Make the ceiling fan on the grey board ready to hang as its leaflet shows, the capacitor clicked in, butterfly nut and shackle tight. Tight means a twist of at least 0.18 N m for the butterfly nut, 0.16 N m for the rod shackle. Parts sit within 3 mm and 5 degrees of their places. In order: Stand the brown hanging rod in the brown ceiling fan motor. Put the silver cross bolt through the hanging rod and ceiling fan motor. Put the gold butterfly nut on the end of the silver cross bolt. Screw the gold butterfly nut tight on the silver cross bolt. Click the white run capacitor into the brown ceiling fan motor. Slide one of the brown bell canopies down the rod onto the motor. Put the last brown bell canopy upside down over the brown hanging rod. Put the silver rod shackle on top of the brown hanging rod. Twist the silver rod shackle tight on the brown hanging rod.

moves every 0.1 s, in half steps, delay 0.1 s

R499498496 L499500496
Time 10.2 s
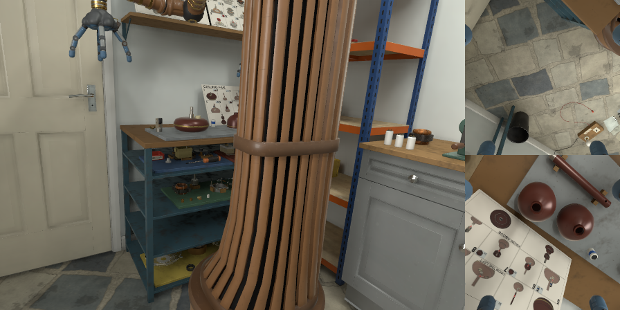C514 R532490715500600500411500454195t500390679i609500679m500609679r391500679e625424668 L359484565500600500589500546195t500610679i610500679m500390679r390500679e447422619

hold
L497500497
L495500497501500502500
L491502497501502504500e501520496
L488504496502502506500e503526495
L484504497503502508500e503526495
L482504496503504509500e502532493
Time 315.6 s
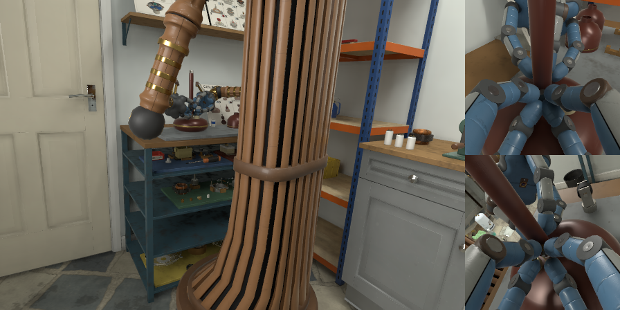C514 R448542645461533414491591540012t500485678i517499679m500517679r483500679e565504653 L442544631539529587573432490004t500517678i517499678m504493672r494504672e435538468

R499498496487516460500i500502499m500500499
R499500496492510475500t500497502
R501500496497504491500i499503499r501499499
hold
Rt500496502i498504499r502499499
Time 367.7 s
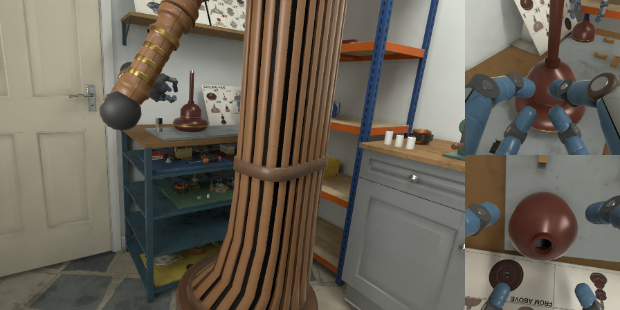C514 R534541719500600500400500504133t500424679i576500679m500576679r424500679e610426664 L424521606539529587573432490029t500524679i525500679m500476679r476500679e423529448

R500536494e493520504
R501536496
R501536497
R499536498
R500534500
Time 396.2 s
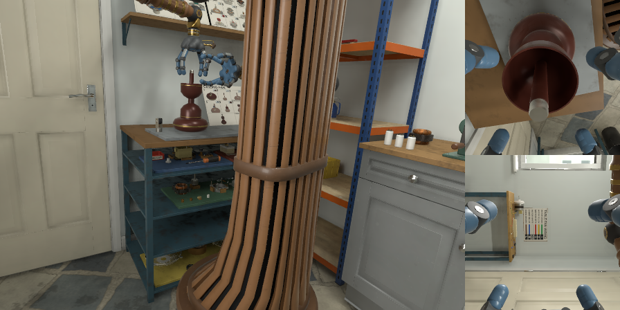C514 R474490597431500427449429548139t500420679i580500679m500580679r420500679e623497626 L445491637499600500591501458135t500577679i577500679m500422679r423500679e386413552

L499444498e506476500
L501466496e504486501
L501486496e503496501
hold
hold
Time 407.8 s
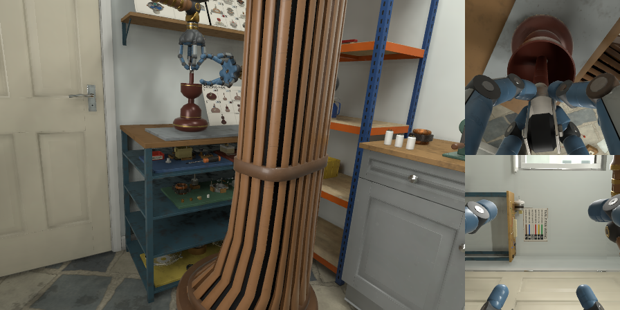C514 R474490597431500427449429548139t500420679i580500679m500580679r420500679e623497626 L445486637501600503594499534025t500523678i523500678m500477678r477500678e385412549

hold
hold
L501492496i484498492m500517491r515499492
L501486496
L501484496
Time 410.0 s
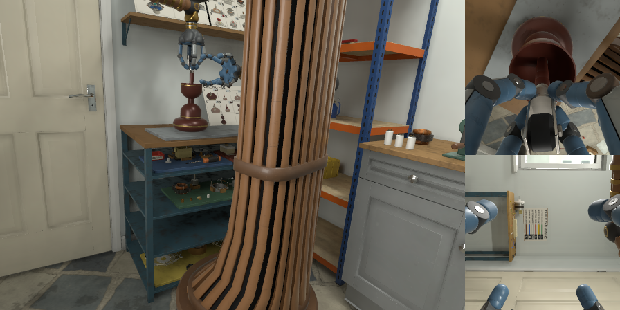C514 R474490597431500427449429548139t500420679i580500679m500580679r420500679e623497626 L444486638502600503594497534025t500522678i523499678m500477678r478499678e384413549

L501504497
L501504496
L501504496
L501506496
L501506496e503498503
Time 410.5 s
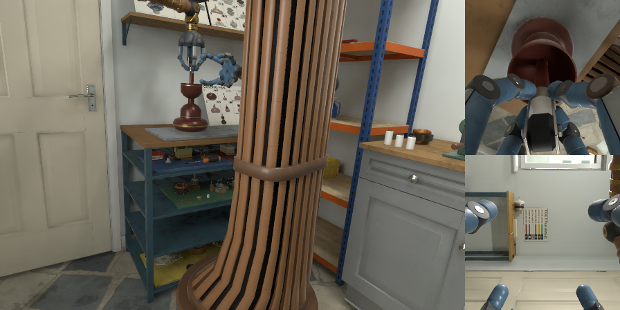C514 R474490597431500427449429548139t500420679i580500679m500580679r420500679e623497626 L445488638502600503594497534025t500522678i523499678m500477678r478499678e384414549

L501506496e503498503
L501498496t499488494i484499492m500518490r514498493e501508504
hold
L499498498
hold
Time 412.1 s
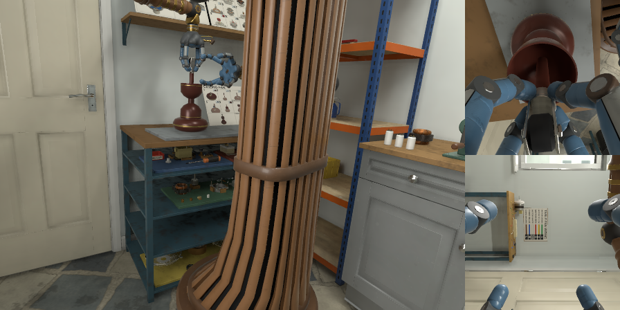C514 R474490597431500427449429548139t500420679i580500679m500580679r420500679e623497626 L445488638500600500589500454025t500522678i523499678m500477678r478499678e385418552

L501504496500594500500e501512504
L499504496500594500500
L499504496500594500500e501514504
L499504496500594500500
L501504496500594500500e501510502
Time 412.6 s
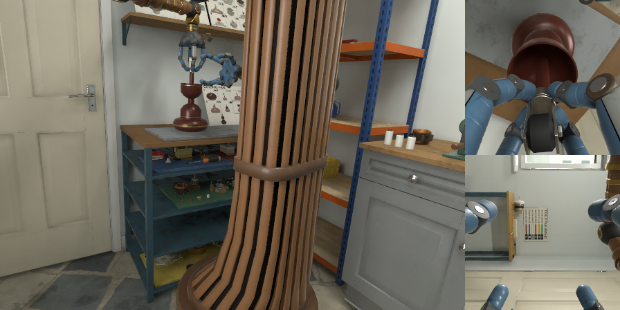C514 R474490597431500427449429548139t500420679i580500679m500580679r420500679e623497626 L444488638500600500520500402025t500522677i522499678m500477678r478499678e385421552

L501504496500594500500
L501504496501594502500e501510502
L501504496501592502500
L501504496500592500500e501510502
L501504496500594500500
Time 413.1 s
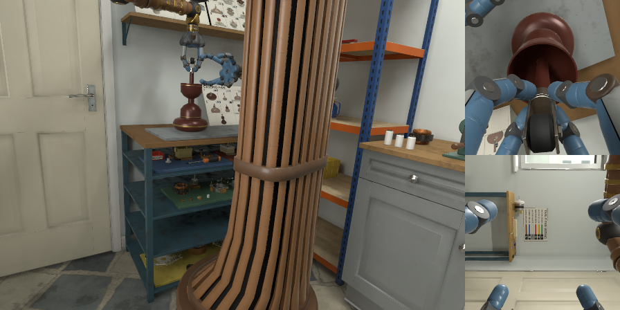C514 R474490597431500427449429548139t500420679i580500679m500580679r420500679e623497626 L444488638500600501436500423025t500522677i522499678m499477678r478499678e385423552

L499504496500594500500e501510502
L499504496500594500500
L499504496501594502500e504506505
L501502496501594502500
L501504496500594500500e501512502
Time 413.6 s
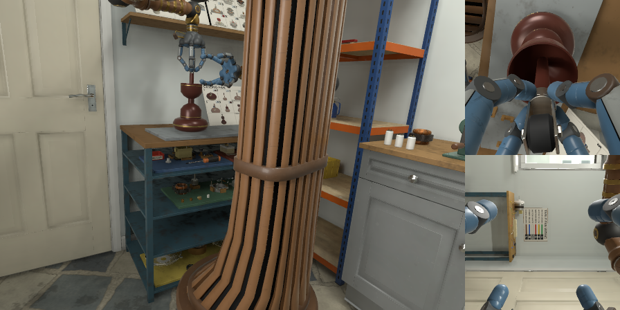C514 R474490597431500427449429548139t500420679i580500679m500580679r420500679e623497626 L444488638500600501400500501025t500522677i522499678m499477678r478499678e385424552

L501504496500594500500
L501502496500594500500t499484491i478500487m501525485r521498488e504504505
L501502496500594500500t499484491
L499502496500594500500t499484491e500506500
L501502496500594500500t499484491r521498489
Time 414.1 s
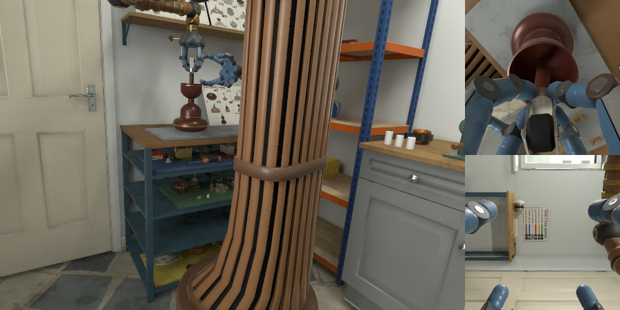C514 R474490597431500427449429548139t500420679i580500679m500580679r420500679e623497626 L445488638500600500438500579025t500522677i522499678m500477678r478499678e385426552

L501502497501594502500t499484491i478499488e504508505
L501502497502594499500t499484491
L501502496500594500500t499484491e500504500
L499502496500582500500t499484491
L499502496500546500500t499484491
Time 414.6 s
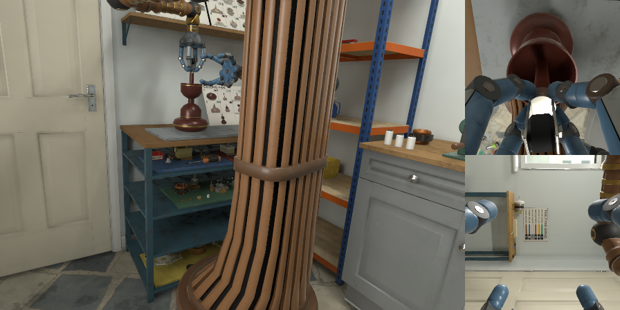C514 R474490597431500427449429548139t500420679i580500679m500580679r420500679e623497626 L445489638500600500523500597025t500522677i523499678m500477678r478499678e385427553

Lt499484491
Lt499484491
Lt499484491
L501498496t498484491
Lt498484491
Lt498484491r521499488
Lt498484491
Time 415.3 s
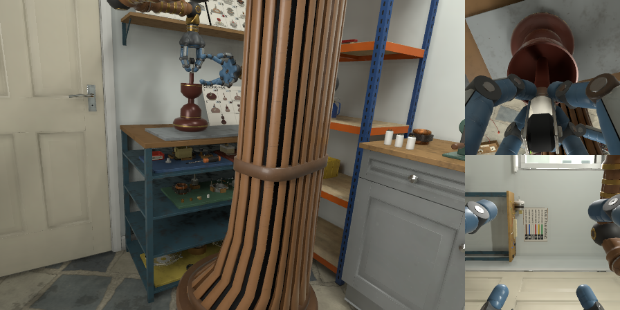C514 R474490597431500427449429548139t500420679i580500679m500580679r420500679e623497626 L445488638500600500542500591026t500522678i523499679m500477678r477499679e385427553

Lt499488494i483499491m500519490r516499492
Lt500496498i494500498m500507497r506500498
Lt500501500i501500500m500499500r499500500
Lt500501500i501500500m500499500r499500500
Lt500502499i501500499m500499499r498500499
Lt500502499i502500499m500498499r498500499
Lt500503500i503500500m500497500r497500500
Lt500502500i503500500m500497500
L499498496500494500500r497500500
L499500496500462500500t500501501i502500500m500498500
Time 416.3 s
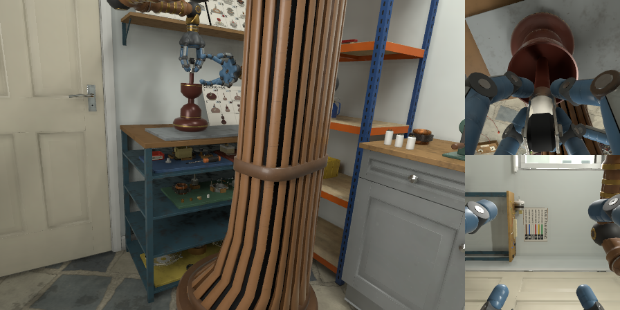C514 R474490597431500427449429548139t500420679i580500679m500580679r420500679e623497626 L445489638500600500542500591034t500527678i527500678m500473678r474499678e385427553

L501502496500426500500t500502501r498501500e500504500
L501502496500412500500
L501502496500410500500e503496503
L501500496500408500500
L501498496500406500500e500498500
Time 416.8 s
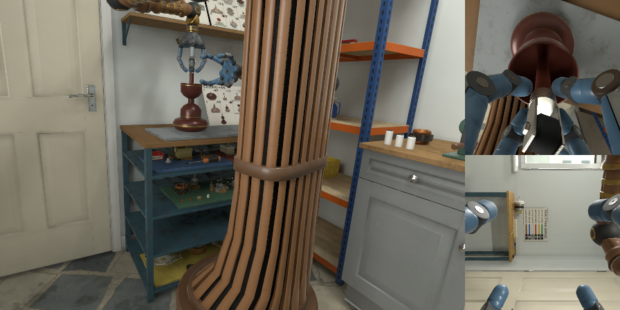C514 R474490597431500427449429548139t500420679i580500679m500580679r420500679e623497626 L445489638500600500479500598038t500529678i529500678m500471678r471500678e385427552

L499498498500406500500
L499500496501406502500e503494503
L501500496500408500500
L501496497500410500500e503498503
L499498498500410500500
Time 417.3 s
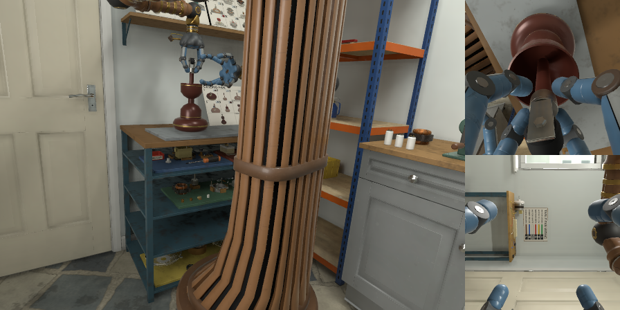C514 R474490597431500427449429548139t500420679i580500679m500580679r420500679e623497626 L445490638500600500410500544038t500529678i529500679m500471678r471500678e385426552

L501498496500408500500e503492503
L501498496500408500500
L499498496502408499500e500496500
L499500496500406500500
L499498496500404500500e503496503
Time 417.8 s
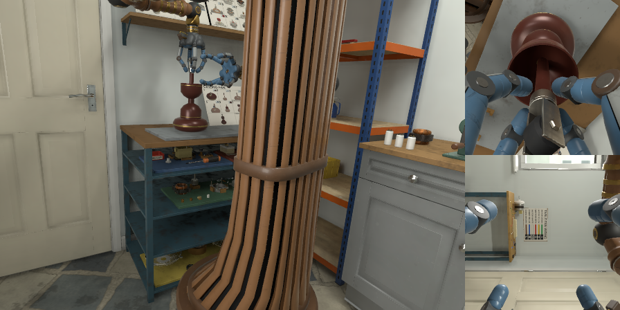C514 R474490597431500427449429548139t500420679i580500679m500580679r420500679e623497626 L444490638500600500409500458038t500529678i529500679m500471678r471500678e385425552

L501500497500404500500
L501498497500408500500e503496503
L501498496500410500500
L501498496502408499500e499492498
L501498496501406497500
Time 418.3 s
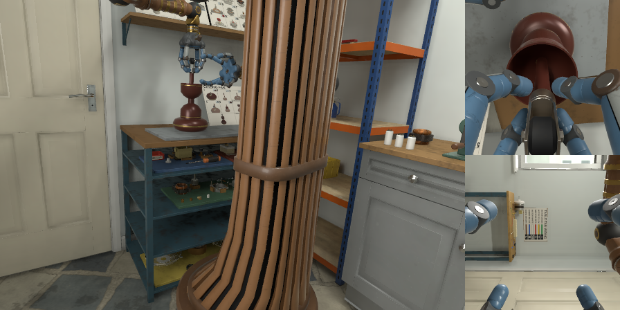C514 R474490597431500427449429548139t500420679i580500679m500580679r420500679e623497626 L444490638499600500477500403038t500529678i529500679m500471678r471500678e385423552

L501496496499406498500e503490501
L499498496500408500500
L501498497500408500500
L501498496500408500500e503494503
L501498496500408500500
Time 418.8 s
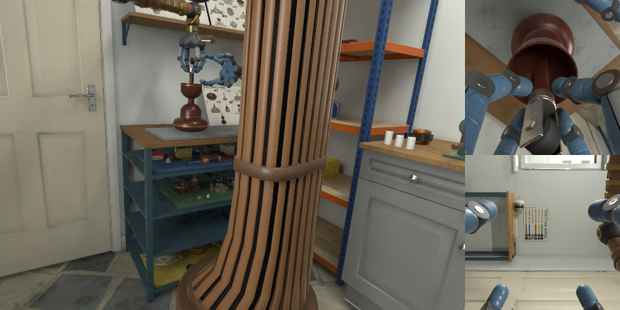C514 R474490597431500427449429548139t500420679i580500679m500580679r420500679e623497626 L444489638500600500562500421038t500529678i529500679m500471678r471500678e385421552

L501496496502406499500e499492498
L499496496502404499500
L499496496500406500500e502488499
L499500498500406500500
L499498498500406500500e503492501
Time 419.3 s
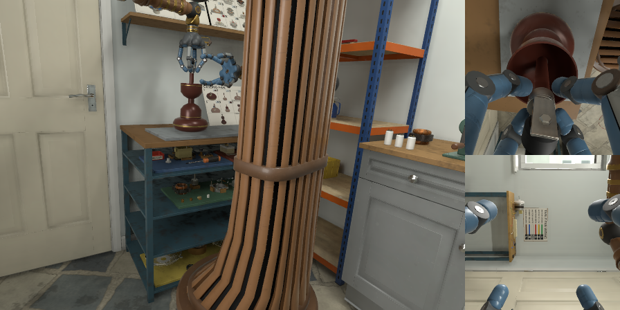C514 R474490597431500427449429548139t500420679i580500679m500580679r420500679e623497626 L444489638500600500600500500038t500529678i529500679m500471678r471500678e385418552

L501500496500418500500
L501498496502454499500
L501498496502486499500
hold
hold
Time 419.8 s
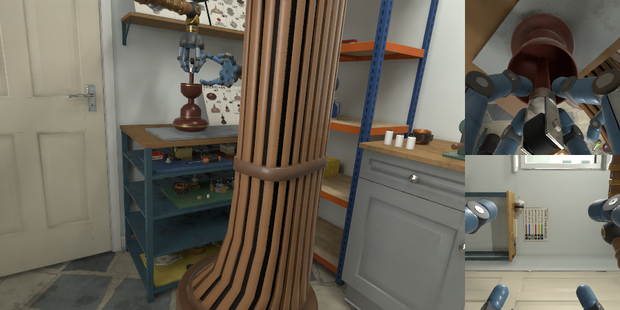C514 R474490597431500427449429548139t500420679i580500679m500580679r420500679e623497626 L444489638500600500584500555038t500529678i529500679m500471678r471500678e385417551

Lt500497500i497500500m500503500r503500500
L501500497t500496500i496500500m500504500
Lt500496500i496500500r504500500
Lt500496500i496500500m500504500r504500500
L499498496t500496500i495500500m500504500r504500500
